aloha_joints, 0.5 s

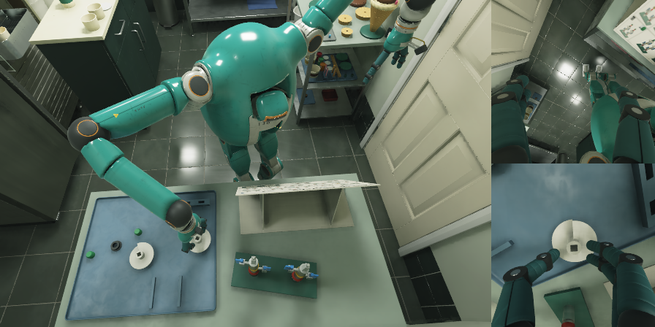R joints 61 103 -76 114 95 -62 -99, 333 -463 64, 0 0 -100, -57 82 0, 40, tips 0 -29 145, 12 28 146, -12 28 147. L joints 9 132 21 115 -44 88 -55, 300 321 360, 0 0 -100, 0 -100 0, 126, tips 0 75 145, 12 -74 147, -12 -74 147. Torso joints 484. Base. Camera 636 -428 939, -44 26 -86, 56 83 -3
[0.157, 2.307, 0.363, 2.010, -0.762, 1.535, -0.967, 1.00, 0.000, 0.075, 0.145, 0.012, -0.074, 0.147, -0.012, -0.074, 0.147, 1.063, 1.798, -1.330, 1.988, 1.650, -1.086, -1.735, 0.32, 0.000, -0.029, 0.145, 0.012, 0.028, 0.146, -0.012, 0.028, 0.147, 0.484, 0.000, 0.000, 0.000]

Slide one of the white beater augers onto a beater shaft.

[0.158, 2.306, 0.363, 2.010, -0.762, 1.535, -0.967, 1.00, 0.000, 0.075, 0.145, 0.012, -0.074, 0.147, -0.012, -0.074, 0.147, 1.031, 1.770, -1.345, 1.978, 1.614, -1.046, -1.717, 0.32, 0.000, -0.029, 0.145, 0.012, 0.028, 0.146, -0.012, 0.028, 0.147, 0.484, 0.000, 0.000, 0.000]
